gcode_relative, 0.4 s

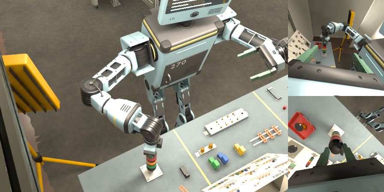R 450 -398 237, 0 0 -100, -78 62 0, 44. L 442 25 572, -25 -91 -34, -96 27 -1, 110. Base. Camera 918 -649 1376, -54 25 -80, 45 89 -2

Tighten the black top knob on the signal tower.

T1 G91 G1 X0.0 Y0.0 Z0.0 A0.1 B0.0 C46.4 S43.9
